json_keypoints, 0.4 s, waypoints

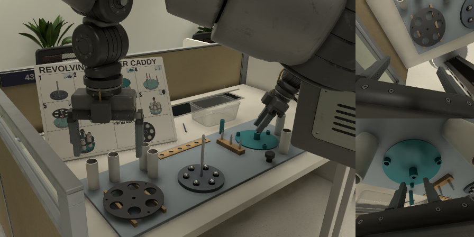R 469 -343 814, 36 30 -88, -65 76 0, 40. L 451 270 955, 0 0 -100, -71 -71 0, 110. Base. Camera -41 581 1268, 64 -66 -39, -71 -70 3
{"right": {"points": [425.6, -379.4, 919.8, 487.9, -365.9, 813.8, 449.4, -320.4, 813.8]}, "left": {"points": [451.1, 270.3, 1074.7, 404.9, 224.0, 954.9, 496.7, 316.1, 954.5]}, "base": [0.0, 0.0, 0.000]}

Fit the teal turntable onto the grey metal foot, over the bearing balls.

{"right": {"points": [425.8, -379.3, 896.9, 488.1, -365.8, 790.9, 449.6, -320.2, 790.9]}, "left": {"points": [450.5, 269.9, 1075.3, 404.3, 223.6, 955.5, 496.1, 315.7, 955.0]}, "base": [0.0, 0.0, -0.001]}
